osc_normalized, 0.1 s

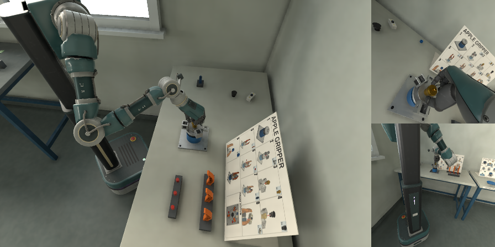R 350 -447 934, -1 0 -100, 72 -69 -1, 19, tips 15 23 124, 15 70 125, 7 45 63, -10 43 56, -22 42 51. Base. Camera 26 -913 1653, 31 52 -79, 86 -52 -1

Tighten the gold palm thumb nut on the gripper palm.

[-0.003, 0.001, 0.000, -0.002, 0.002, 0.328, 0.59, 0.000, 0.000, 0.000, 0.000, 0.000, 0.000, 0.000, -0.003, 0.016, 0.000, -0.007, 0.013, -0.002, -0.002, 0.012, 0.000, 0.000, 0.000]
